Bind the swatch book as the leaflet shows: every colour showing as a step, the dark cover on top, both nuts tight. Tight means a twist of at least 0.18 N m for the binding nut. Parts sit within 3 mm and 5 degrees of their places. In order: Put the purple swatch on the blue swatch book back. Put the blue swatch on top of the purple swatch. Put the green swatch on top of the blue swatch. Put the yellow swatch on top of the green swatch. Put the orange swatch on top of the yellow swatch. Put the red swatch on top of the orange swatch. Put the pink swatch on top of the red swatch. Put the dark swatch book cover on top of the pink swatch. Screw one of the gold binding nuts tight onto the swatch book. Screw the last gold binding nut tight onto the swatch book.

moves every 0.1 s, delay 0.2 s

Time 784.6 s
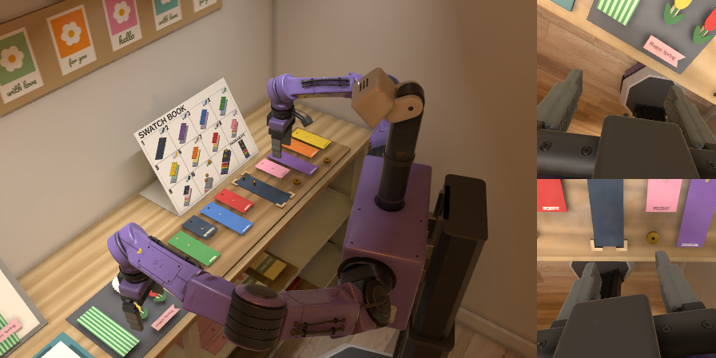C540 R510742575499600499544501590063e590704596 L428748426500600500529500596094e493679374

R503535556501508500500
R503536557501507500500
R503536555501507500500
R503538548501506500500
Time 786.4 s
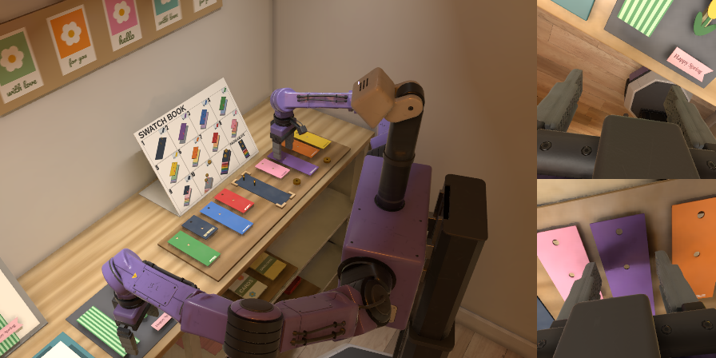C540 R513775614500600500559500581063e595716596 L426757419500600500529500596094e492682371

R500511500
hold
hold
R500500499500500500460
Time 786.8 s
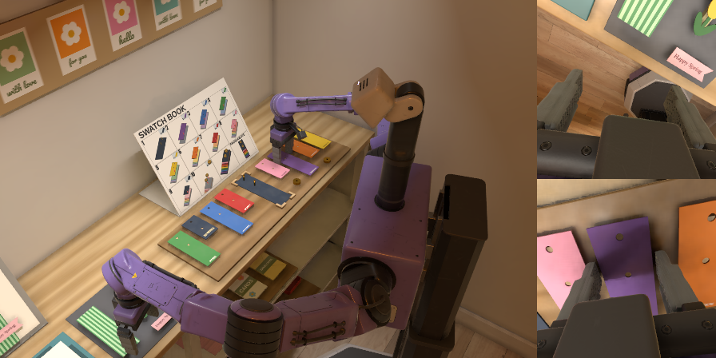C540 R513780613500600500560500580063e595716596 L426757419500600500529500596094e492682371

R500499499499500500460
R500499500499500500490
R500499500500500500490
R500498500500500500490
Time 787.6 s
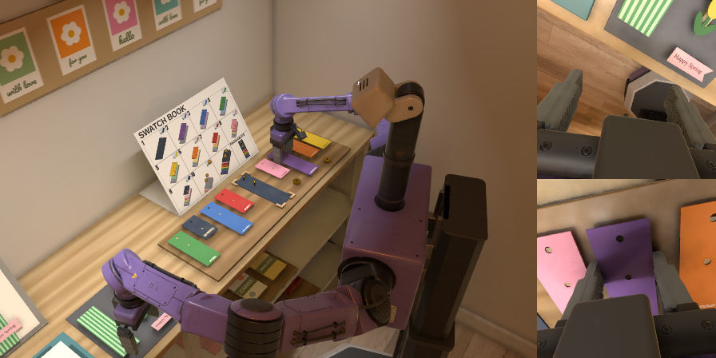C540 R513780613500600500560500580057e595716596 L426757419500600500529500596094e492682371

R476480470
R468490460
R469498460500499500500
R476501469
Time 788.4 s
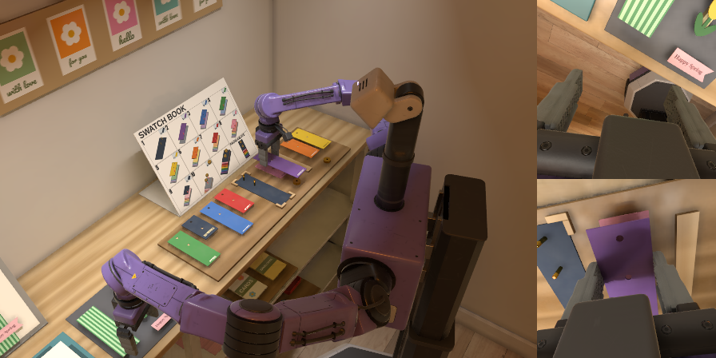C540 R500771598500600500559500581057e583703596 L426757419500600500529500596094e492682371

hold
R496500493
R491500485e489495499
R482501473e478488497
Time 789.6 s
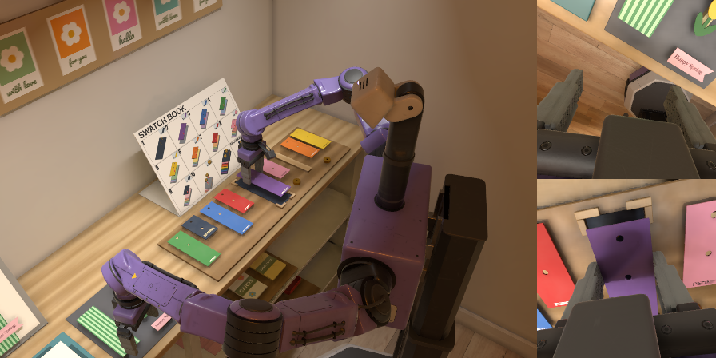C540 R486775579500600500559500581057e566695593 L426757419500600500529500596094e492682371

hold
R500500499
R500501499
R500503499
R500504499
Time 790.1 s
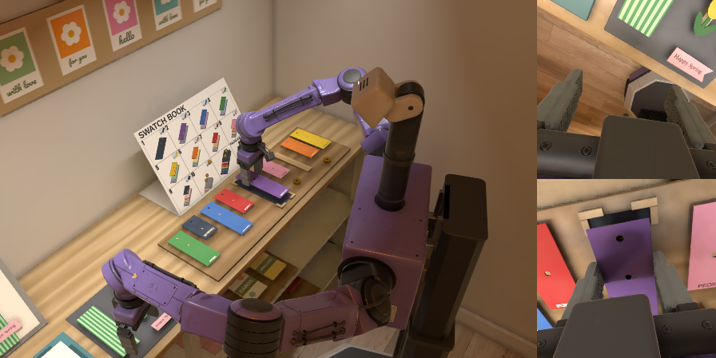C540 R486775578500600500559501581057e565695593 L426757419500600500529500596094e492682371

R500505500
R500506500
hold
hold
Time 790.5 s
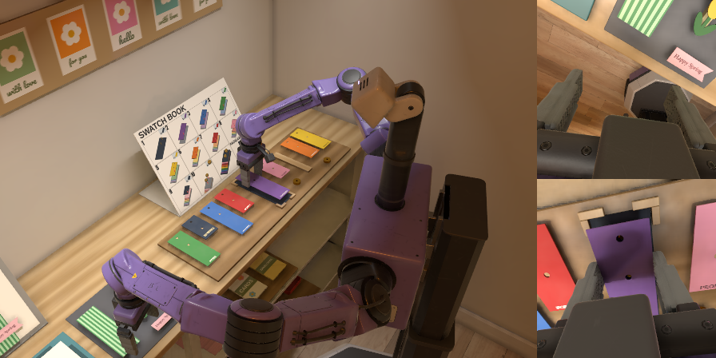C540 R486776578499600500559500581057e564695593 L426757419500600500529500596094e492682371

hold
R500501499
R501497500
hold
R500497500500501500500
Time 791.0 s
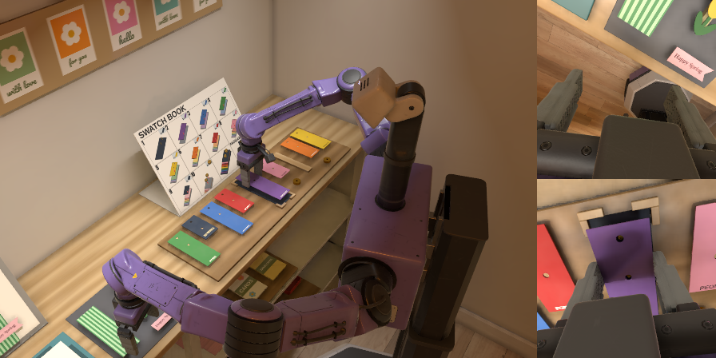C540 R486776578499600500559500581057e564695592 L426757419500600500529500596094e492682371

R500501499
R499503500
R500505500
R500505501
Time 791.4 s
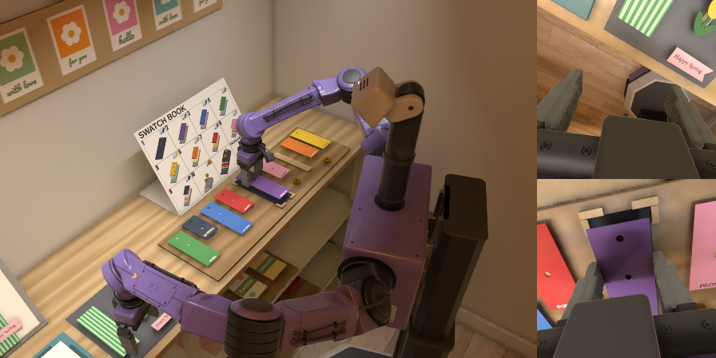C540 R486776578500600500560500580057e565695592 L426757419500600500529500596094e492682371

hold
hold
hold
hold
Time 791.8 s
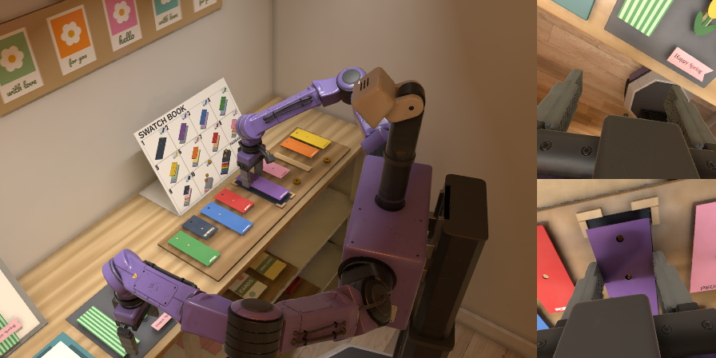C540 R486777578500600500560500580057e564695592 L426757419500600500529500596094e492682371

hold
hold
hold
R500504500
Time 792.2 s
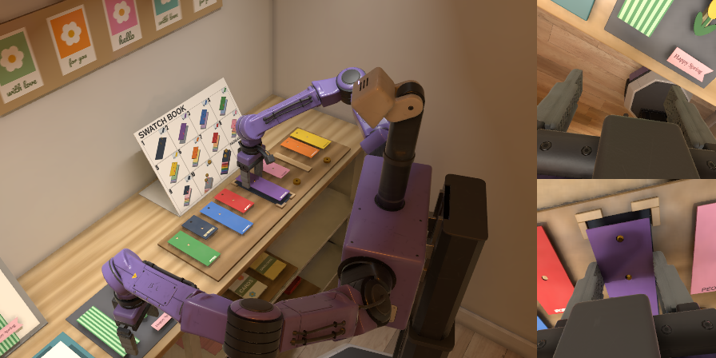C540 R486777578500600500560500580057e564695592 L426757419500600500529500596094e492682371

R501507499
R501510499
R500510499500500500514e497506501
R500508499500500499509
hold
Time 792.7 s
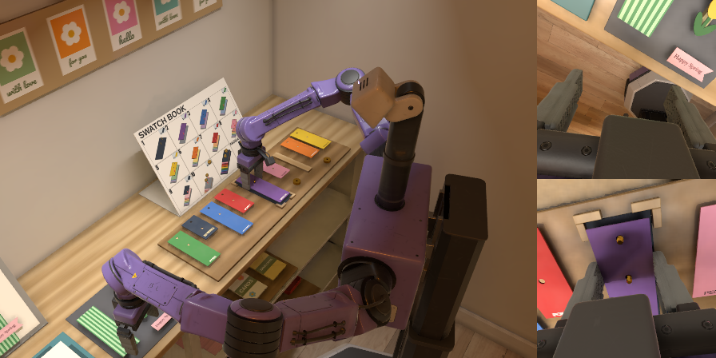C540 R486780578500600500560500580059e564696592 L426757419500600500529500596094e492682371

R500501500500500500500
R500499500
R500489500
R499478499
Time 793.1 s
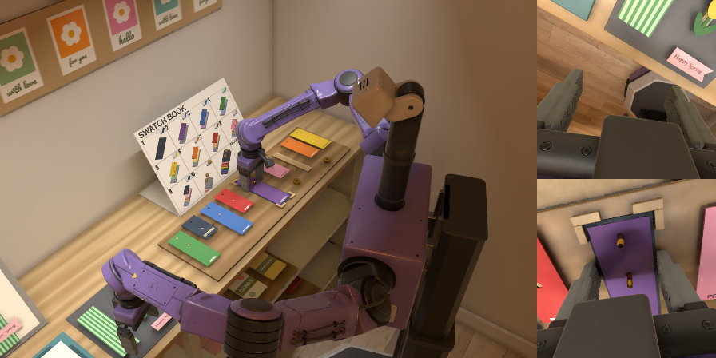C540 R486781578500600500560500580066e563697593 L426757419500600500529500596094e492682371

R493471491
R485471481500500500503
R474480466e471485485
R465490454500500500495e457487478
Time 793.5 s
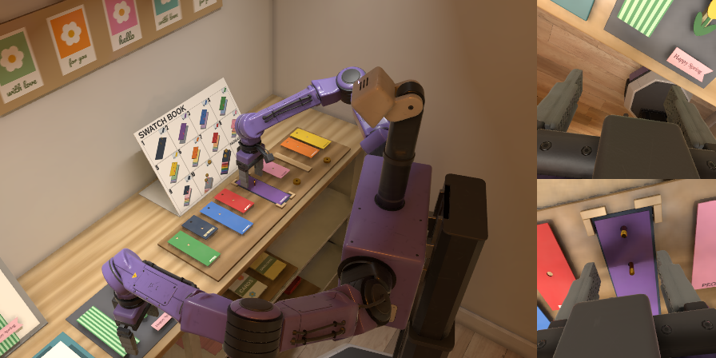C540 R485776577500600500560500580066e564695592 L426757419500600500529500596094e492682371

R459498446e449490472
R456501444e447492467
R458503444e449496465
R461505446e453501465
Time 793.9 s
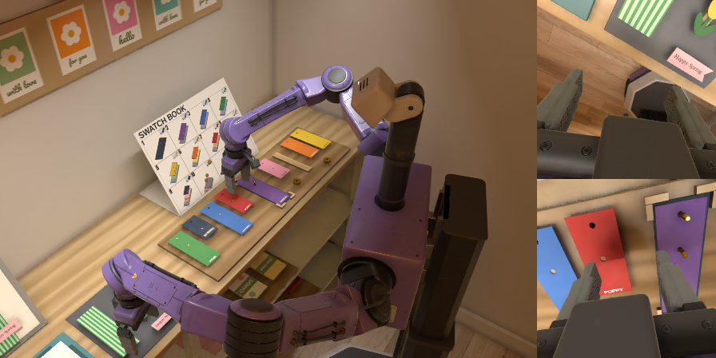C540 R475771564500600500560500580064e552690586 L426757419500600500529500596094e492682371

R471511457
R481515471
R490513485
hold
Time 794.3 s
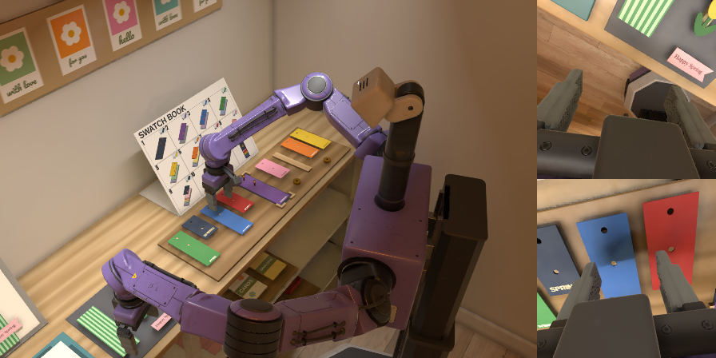C540 R462772546501600500560499580064e535689574 L426757419500600500529500596094e492682371

hold
hold
hold
R499505501500499500500
R499510501
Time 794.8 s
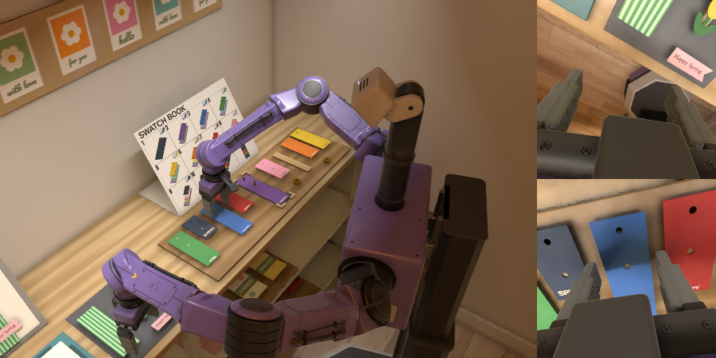C540 R459775542500600500560500580064e532691572 L426757419500600500529500596094e492682371

R499514501
R499514500
hold
R499505500
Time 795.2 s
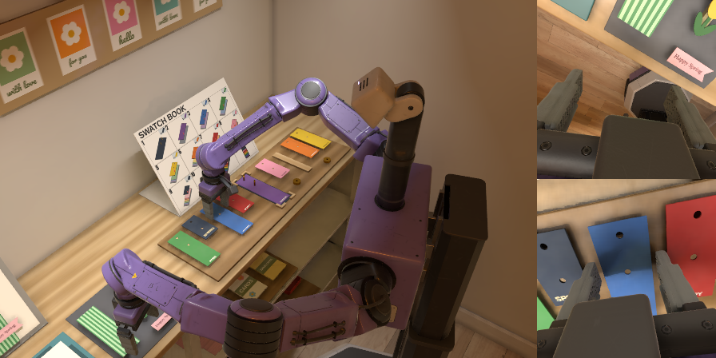C540 R459778543500600500559500581064e531692572 L426757419500600500529500596094e492682371

hold
R500500500500500500460
R500500500500500500460
R500500500500500500460
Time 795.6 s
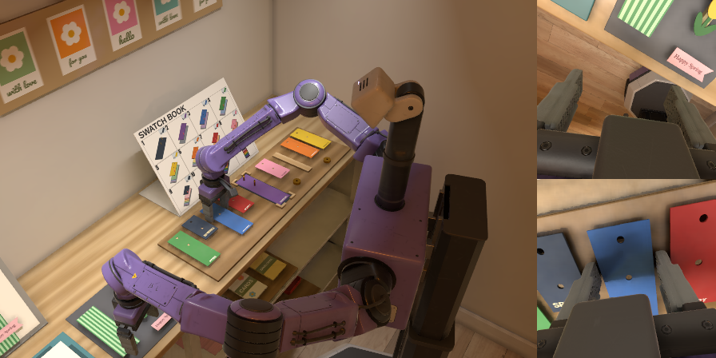C540 R458781543500600500559500581064e530693571 L426757419500600500529500596094e492682371

R500500500500500500490
R500498500500500500490
R501489500500500500490
R502479502e507493504
R509475511
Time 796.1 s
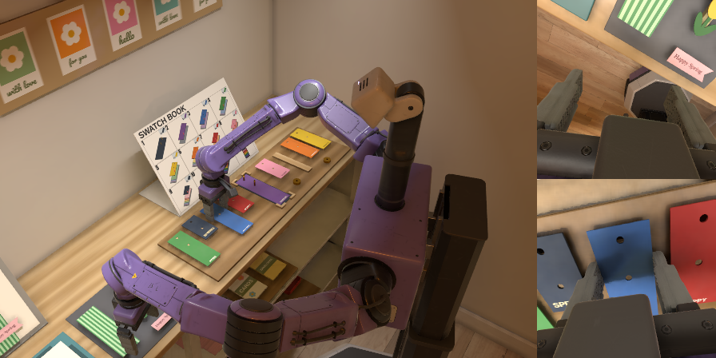C540 R458781543500600500559500581057e530693571 L426757419500600500529500596094e492682371

R518477522
R528485537
R535492548e543498533
R540498554e547504535
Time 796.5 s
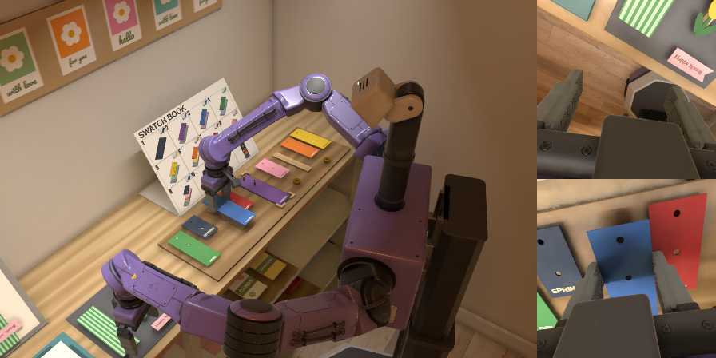C540 R462773547499600500559500581057e535690574 L426757419500600500529500596094e492682371

R541500556e549509533
R540502554e548510528
R538503550e546512524
R530508539e535512517
